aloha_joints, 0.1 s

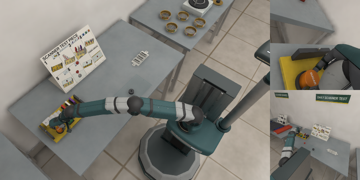R joints 53 68 45 31 0, 545 -616 44, 0 0 -100, 60 -80 0, 21, tips 15 22 125, 15 72 126, 7 44 63. Torso joints 572. Base. Camera 684 15 1301, -45 -30 -85, -61 79 5
[0.924, 1.178, 0.779, 0.536, 0.004, 0.22, 0.015, 0.022, 0.125, 0.015, 0.072, 0.126, 0.007, 0.044, 0.063, 0.572, 0.000, 0.000, 0.000]

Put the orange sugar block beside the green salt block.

[0.924, 1.179, 0.781, 0.535, 0.004, 0.31, 0.015, 0.013, 0.124, 0.015, 0.080, 0.125, 0.007, 0.043, 0.066, 0.572, 0.000, 0.000, 0.000]
